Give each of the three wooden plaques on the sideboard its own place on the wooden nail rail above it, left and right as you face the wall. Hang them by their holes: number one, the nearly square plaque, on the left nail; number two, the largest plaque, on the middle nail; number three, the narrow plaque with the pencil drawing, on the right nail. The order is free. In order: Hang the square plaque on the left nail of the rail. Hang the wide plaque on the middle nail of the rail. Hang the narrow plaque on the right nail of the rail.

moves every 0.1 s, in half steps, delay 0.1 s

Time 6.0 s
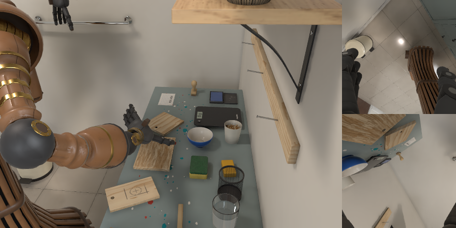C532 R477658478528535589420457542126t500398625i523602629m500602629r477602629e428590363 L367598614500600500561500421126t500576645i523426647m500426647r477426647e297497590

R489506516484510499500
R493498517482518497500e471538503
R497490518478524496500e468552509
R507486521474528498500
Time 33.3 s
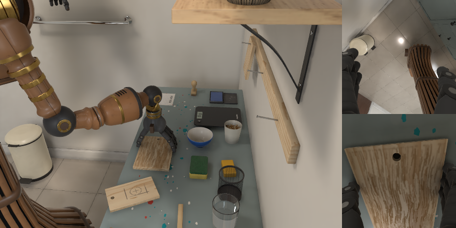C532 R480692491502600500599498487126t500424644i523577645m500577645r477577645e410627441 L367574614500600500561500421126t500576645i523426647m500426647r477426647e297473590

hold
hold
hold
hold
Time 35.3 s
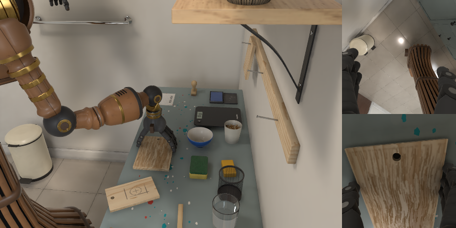C532 R480692491501600500599499487126t500424644i523576645m500577645r477577645e410627441 L367574614500600500561500421126t500576645i523426647m500426647r477426647e297473590

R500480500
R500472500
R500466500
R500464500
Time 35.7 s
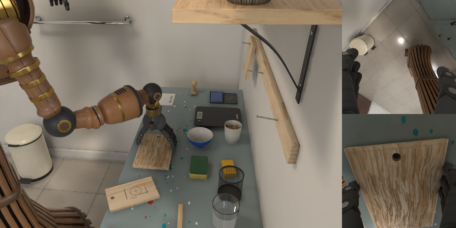C532 R480688491501600500599499487126t500423644i523576645m500576645r477577645e410627440 L367574614500600500561500421126t500576645i523426647m500426647r477426647e297473590

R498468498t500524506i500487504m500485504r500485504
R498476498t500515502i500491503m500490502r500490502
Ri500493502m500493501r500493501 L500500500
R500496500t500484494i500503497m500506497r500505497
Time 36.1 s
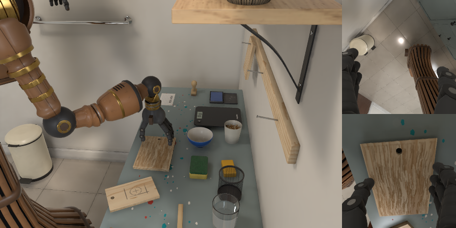C532 R480681491502600500599498487092t500450651i523561650m500559650r477559650e411627439 L367574614500600500561500421126t500576645i523426647m500426647r477426647e297473590

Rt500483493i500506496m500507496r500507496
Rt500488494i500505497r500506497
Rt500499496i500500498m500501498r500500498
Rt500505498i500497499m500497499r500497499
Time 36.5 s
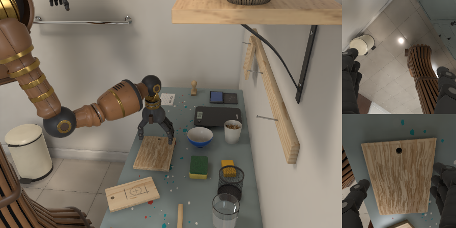C532 R480681491501600500599499487109t500437646i523565647m500564647r477564647e411627440 L367574614500600500561500421126t500576645i523426647m500426647r477426647e297474590

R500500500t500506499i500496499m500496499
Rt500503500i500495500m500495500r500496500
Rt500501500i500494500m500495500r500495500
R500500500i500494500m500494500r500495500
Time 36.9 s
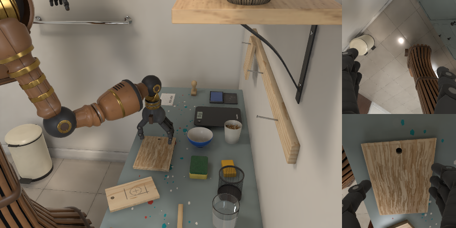C532 R480681491501600500599499487099t500443645i523560646m500560646r477560647e411627440 L367574614500600500561500421126t500576645i523426647m500426647r477426647e297474590

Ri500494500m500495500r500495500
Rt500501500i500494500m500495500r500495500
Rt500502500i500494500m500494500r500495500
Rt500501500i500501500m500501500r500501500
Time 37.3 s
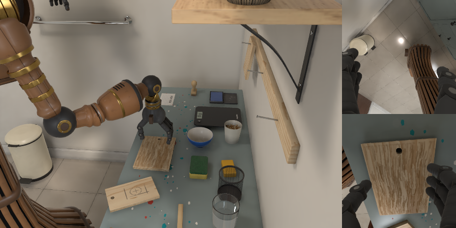C532 R480681491501600500599499487092t500443645i523552646m500553646r477554647e411627440 L367574614500600500561500421126t500576645i523426647m500426647r477426647e297474590

R500494500t500490500i500512500m500512500r500512500
R500488502t500481500i500520501m500522500r500521500
R500484502t500479498i500523497m500523497r500522497
R500486500t500475491i500527490m500527489r500526489
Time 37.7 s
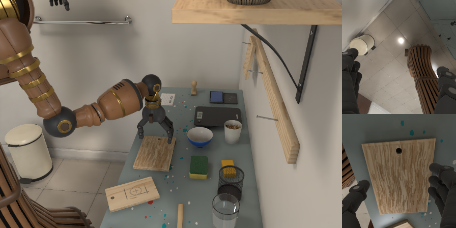C532 R480680491501600500599498487118t500432645i523566647m500568647r477568647e411627440 L367574614500600500561500421126t500576645i523426647m500426647r477426647e297474590

R500490500t500480489i500521489m500520489r500519489
Rt500487492i500515491r500514491
Rt500492495
Rt500494496
